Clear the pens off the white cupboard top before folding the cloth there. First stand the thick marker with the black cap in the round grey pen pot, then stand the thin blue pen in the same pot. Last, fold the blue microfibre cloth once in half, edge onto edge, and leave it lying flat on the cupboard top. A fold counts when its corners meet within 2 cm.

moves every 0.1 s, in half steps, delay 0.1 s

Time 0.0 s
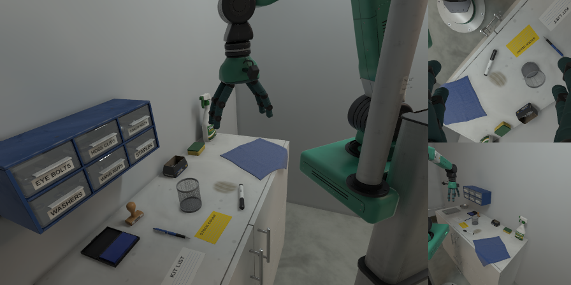C526 R512556398500600500406500466126t518426647i518574647m482574647r482426647e585475408

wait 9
R500502500t500501500i500499500m500499500r500501500
R500510504500502500500t500512500i500488500m500488500r500512500
R499522508500504500500
R499534512500506500500t500510499i500490499m500490499r500510499
R500546516500508498500t500506499i500490499m500490499r500510499
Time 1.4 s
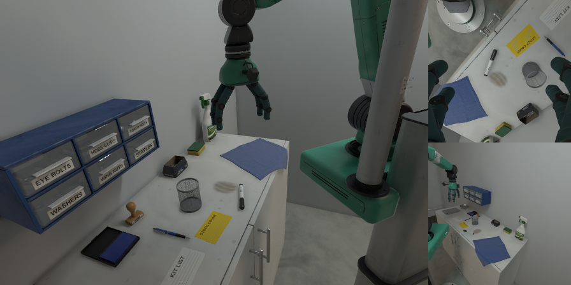C526 R512558399500600500406500467111t518436647i518563647m482563647r482437647e584476408

R498556520500508498500t500505500i500489500m500489500r500511500
R499564524500510498500t500505500i500488500m500488500r500512500
R499570524500512500500t500507500i500488497m500488497r500512497
R501570524500512500500t500508500i500488493m500488493r500512493
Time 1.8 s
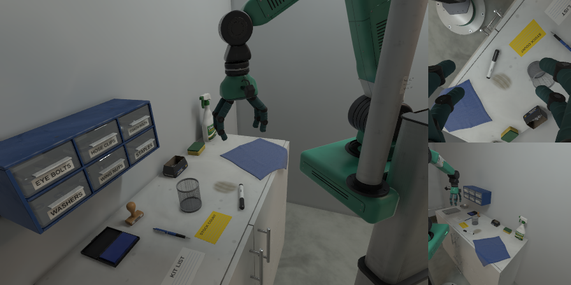C526 R512569403501600500404501472091t518444647i518551647m482551647r482449647e581477409

R499570524502512500500t500509500i500486486m500486486r500514486
R499570526502512500500t500509498i500488487m500488487r500512487
R499570526500512500500t500509494i500489492m500489492r500511492
R499570524500512500500t500509490i500495497m500495497r500505497
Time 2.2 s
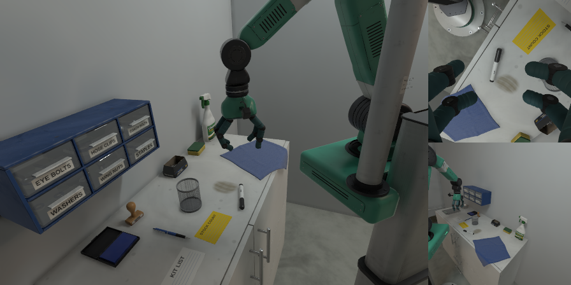C526 R512584408501600500402502481062t518455646i518533634m482533634r482467634e574479410

R501570524500512500500t500512487i500496499m500496499r500504499
R499570524500510500500t500511490i500496499m500496499r500503499
R499568526500510500500t500509495i500497500m500497500r500503500
R499570526500512500500t500505499i500499500m500499500r500501500
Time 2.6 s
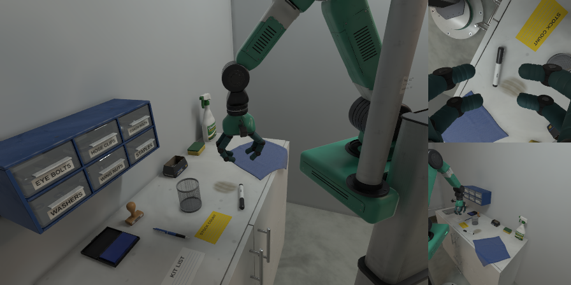C526 R512598413502600500401502489041t518470632i518526631m482526631r482474631e565483412

R499570524500512502500t500498502i500493497m500493497r500508497
R499570524500512502500t500502500i500499500m500499500r500501500
R499570524500512502500i500501501m500501501
R501570524500510500500
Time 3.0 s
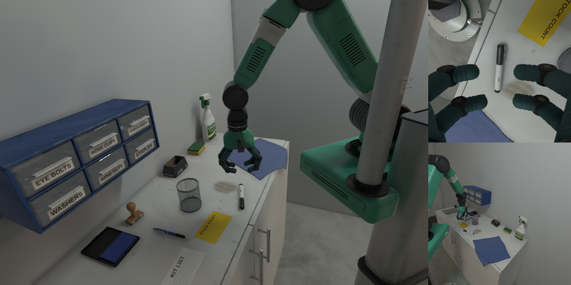C526 R511612418501600499400501497033t518473632i518522629m482522629r482479629e556488415

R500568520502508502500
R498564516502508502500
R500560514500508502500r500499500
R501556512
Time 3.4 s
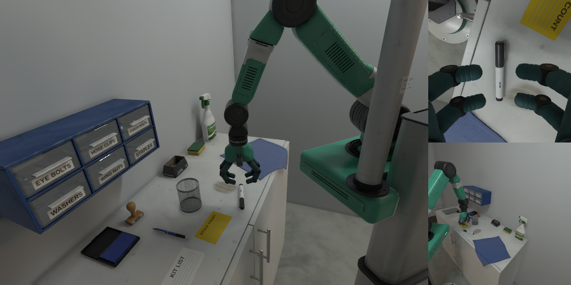C526 R511626422501600500400501504033t518476631i518524631m482524631r482476630e546496418

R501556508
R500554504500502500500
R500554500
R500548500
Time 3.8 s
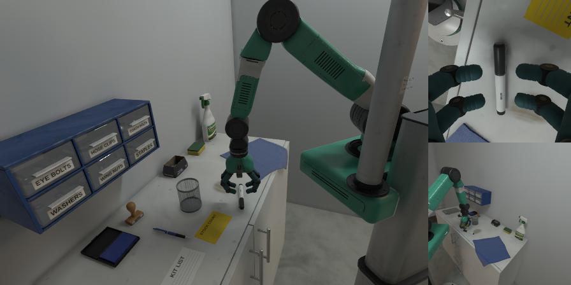C526 R511636424500600500400500506033t518476631i518524631m482524631r482475630e538504421

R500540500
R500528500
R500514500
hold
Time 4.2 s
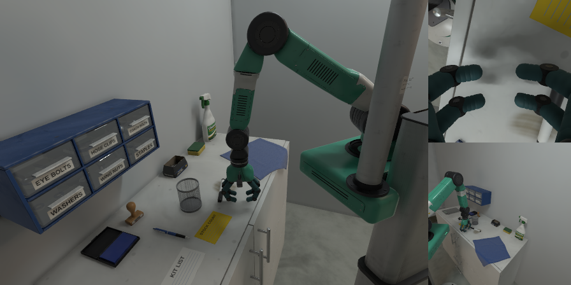C526 R511645424500600500400500507033t518476631i518524631m482524631r482475630e532510421

hold
hold
R485500510
R470500520500502500500
R453500530500504500500
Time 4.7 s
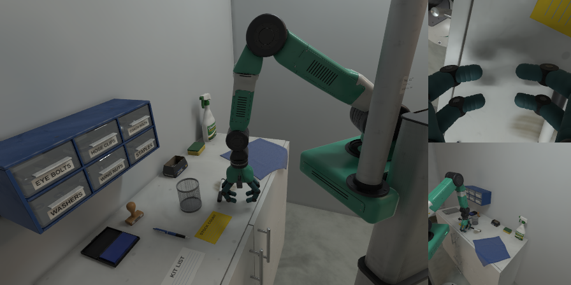C526 R511646425500600500400500507033t518476631i518524631m482524631r482475630e532511422

R444500537500504500500
R438500540500504500500
R438502540500506502500
R450510532
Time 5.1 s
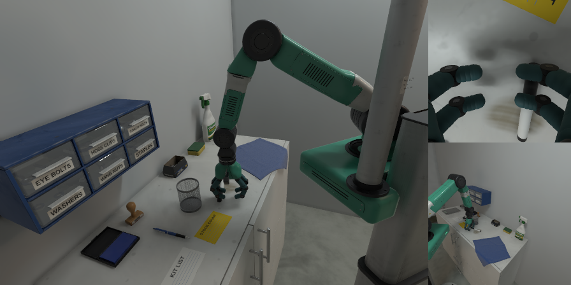C526 R500646432500600500400500509033t518476631i518524631m482524631r482475630e530514426

R463518525
R482528514502502500500
R493530505
R500520498
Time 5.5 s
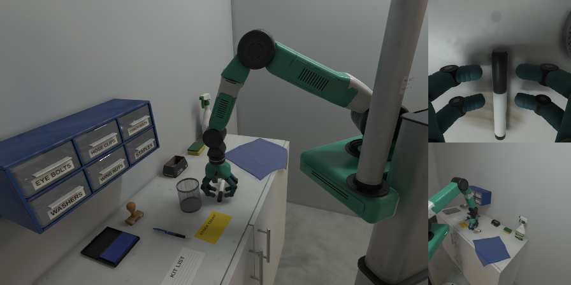C526 R492648437500600500401500511033t518476631i518524631m482524631r482475630e527520429

R500508498
hold
hold
hold
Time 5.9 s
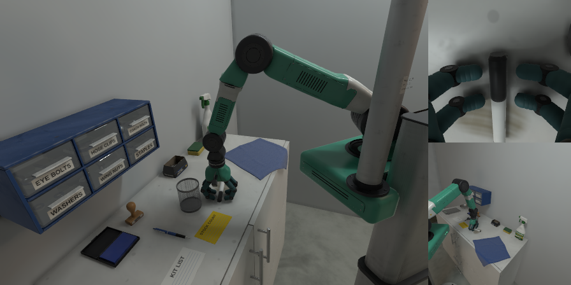C526 R492652437500600500401500512033t518476631i518524631m482524631r482475630e526522429

hold
Rt500505500i500495500m500495500r500505500
R500502500
Rt500504500i500495500m500495500r500505500
R500502500t500502500i500495500m500495500r500505500
Rt500502500i500495500m500495500r500505500
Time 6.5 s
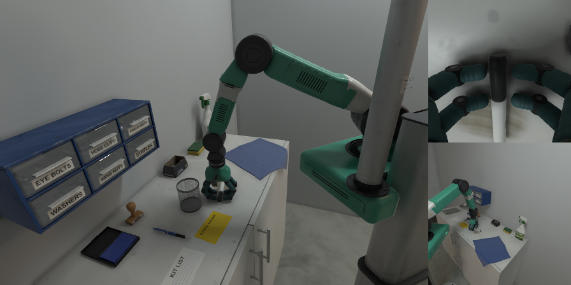C526 R492652437500600500401500512023t518480631i518520631m482520631r482480630e526522429

Rt500497500i500495500m500495500r500505500
Rt500497500i500495500m500495500r500505500
Ri500495500m500498500r500501500
Ri500495500m500501500
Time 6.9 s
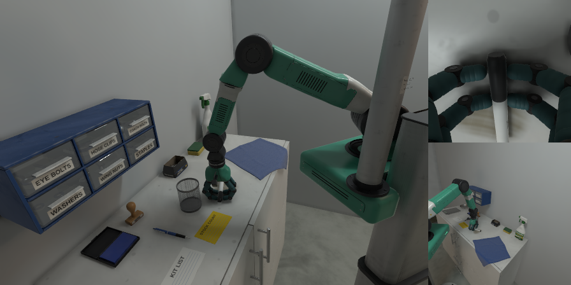C526 R492652437500600500401500512019t518480630i518515630m482515631r482484631e526522429

Rt500503500i500499499m500497499r500503499
Rt500506498i500496497m500494497r500507497
Rt500508497i500493495m500490495r500510495
R500502500i500492495m500490495r500510495
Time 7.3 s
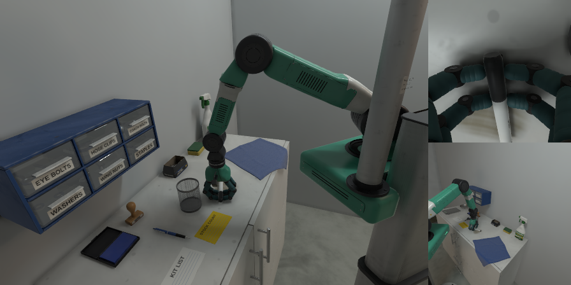C526 R492652437500600500401500512015t518481630i518512630m482514631r482485631e526522429

hold
hold
R500488500
R500474500
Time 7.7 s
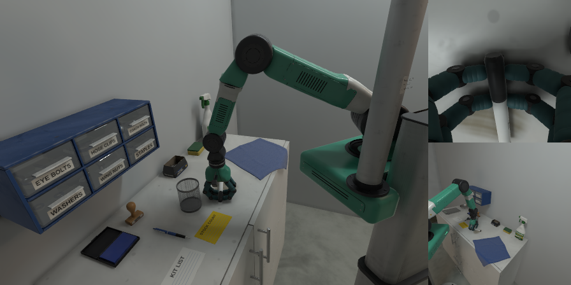C526 R492652437500600500401500512013t518482630i518511629m482514630r482486630e526522429

R498460500
R498446500
R496424499
R494404499
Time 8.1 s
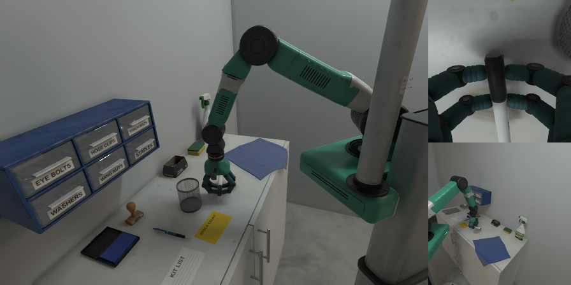C526 R492643437500600500401500512013t518482630i518511629m482514630r482486630e529517428

R494388497
R494386497500502502500
R490392497501508506500
R487404496501514512500
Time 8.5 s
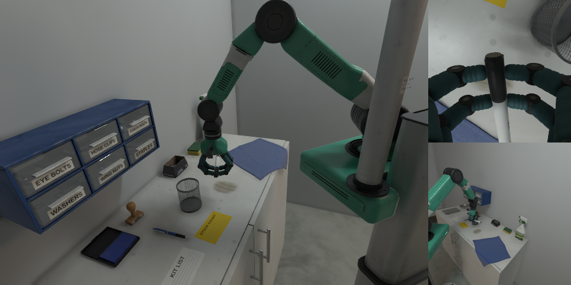C526 R490621436498600501401498513013t518482630i518511629m482513630r482486630e539504426

R483420494500522520500
R481438492501526526500
R477454493500532530500
R475462491498536534500
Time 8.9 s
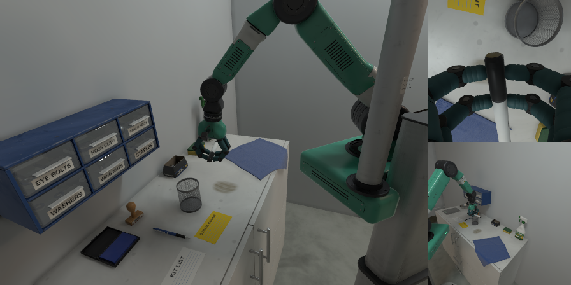C526 R486606435484599503405484528013t518482630i518511629m482513630r482486630e550493423

R470470490495544541500
R468476488490546546500
R468486488486546546500
R471492492483542544500
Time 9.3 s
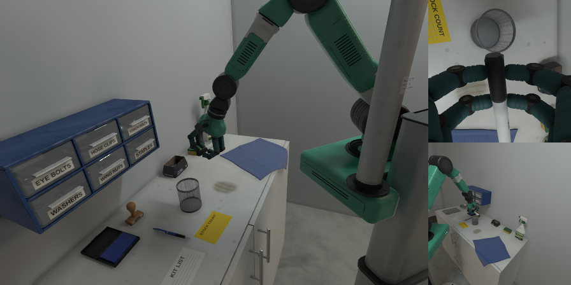C526 R480600433458590507426462556013t518482630i518511629m482513630r482486630e556488420

R469498492479542545500
R466500488473542546500
R464502486468540548500
R464502486464538549500
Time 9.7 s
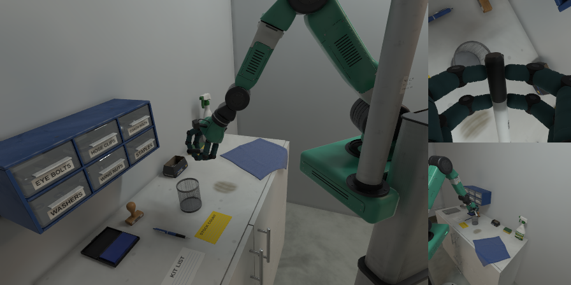C526 R472599431434575510460455580013t518482630i518511629m482513630r482486630e556489419

R464502488460536551500
R462504489458532552500
R463504491456528550500
R465504490456524548500
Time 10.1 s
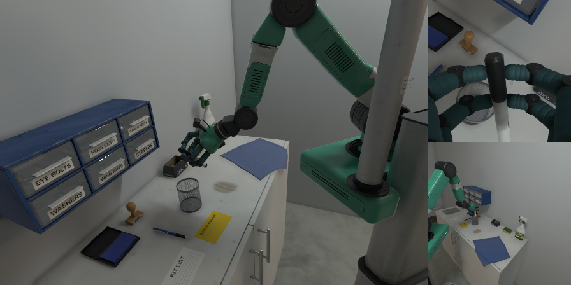C526 R465599429415551510495472596013t518482630i518511629m482513630r482486630e547495419

R471502492461518543500
R479502493470510534500
R487500496480506521500
R494500499491502509500
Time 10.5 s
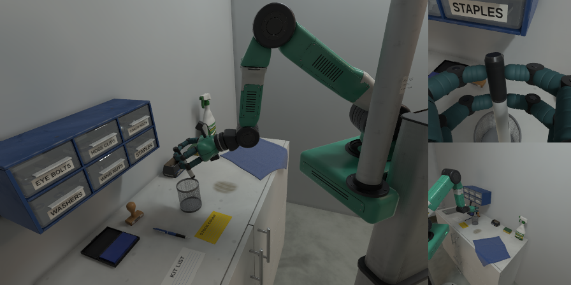C526 R459599427405530510510498600013t518482630i518511629m482513630r482486630e536506419

hold
Ri500493497
hold
R500504500
R502522500
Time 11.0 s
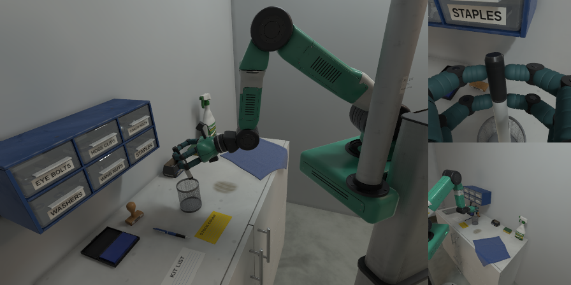C526 R458599427405528510510500599013t518482630i518512630m482513630r482486630e535507419

R502544500
R502566502
R500576502
R502568500
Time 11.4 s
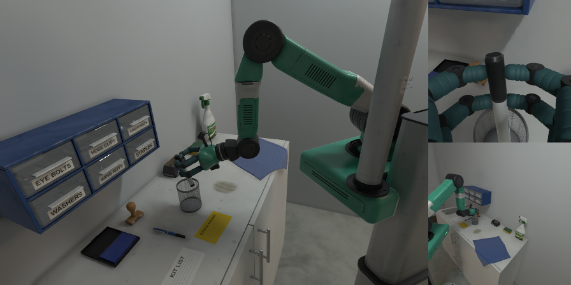C526 R459606427405528510510500599013t518482630i518512630m482513630r482486630e530514420

R502554500
R502540500
R502530500
R500518500
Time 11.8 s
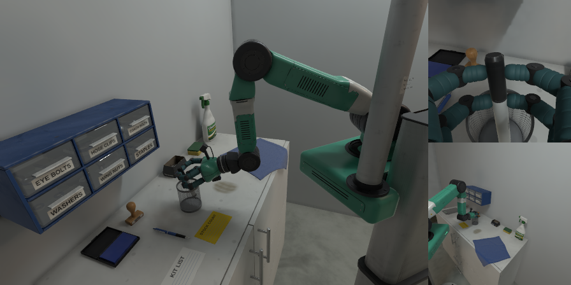C526 R459618427405528510510500599013t518482630i518512630m482513630r482486630e523525420

hold
hold
hold
Rt500502499i500497499m500495498r500505498
Rt500499500i500500501m500500501r500500501
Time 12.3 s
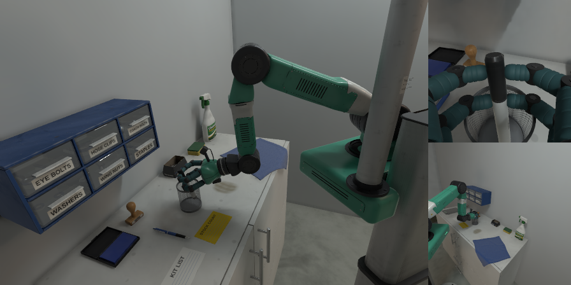C526 R459621427405528510510500599013t518482630i518512630m482513630r482486630e522527420

Rt500498500i500502500m500502500r500498500
Rt500496500i500504499m500504499r500496499
Rt500491501i500512499m500510499r500491499
Rt500494500i500511500r500491500
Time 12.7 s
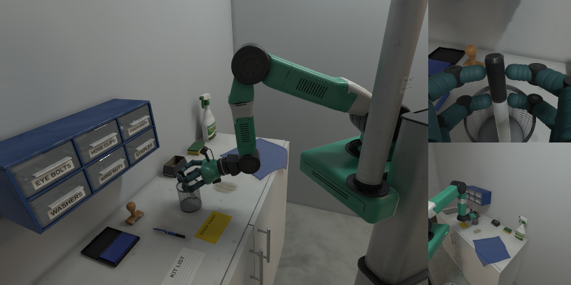C526 R459621427405528510510500599020t518479630i518515630m482517630r482482630e522527421

Rt500498500r500494500
Rt500502500i500503501
hold
Rt500501500
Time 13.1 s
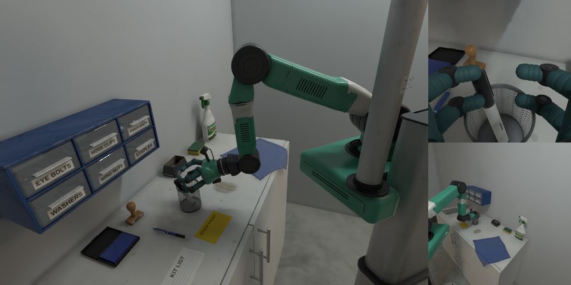C526 R459621427405528510510500599034t518475630i518524630m482525630r482475630e522527420

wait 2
R502498500
R514486498
R526470497
R539452493500500498500
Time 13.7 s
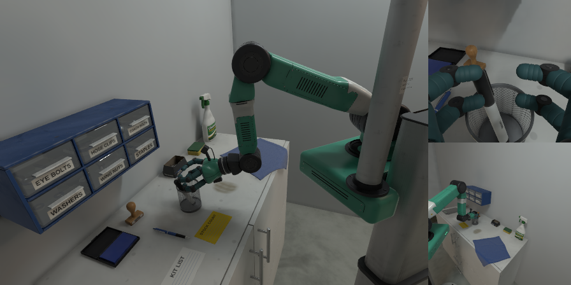C526 R460620427405528510510500599033t518476630i518525631m482525630r482475630e522526420

R543444489497500492500t500504500i500496500m500496500r500504500
R534458480492500481500
R517480472486500469500t500501500i500498499m500499500r500501500
R499502462480500456500t500502499i500495498m500496499r500504499
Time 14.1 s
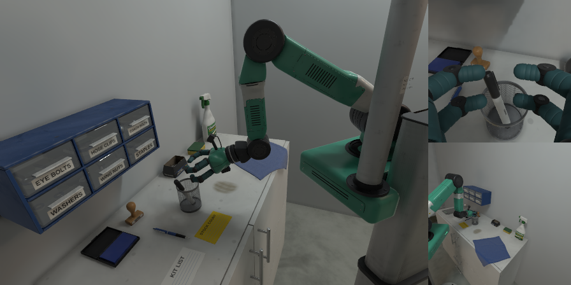C526 R468610424407537509510503599027t518479630i518522631m482522630r482478630e530514419

R491516457479500448500t500499500i500498500m500499500r500501500
R482524454479502444500t500501499i500495498m500495498r500505498
R478532452481504442500t500500501i500499500m500499500r500501500
R476534453484508439500i500502501m500501501r500499501
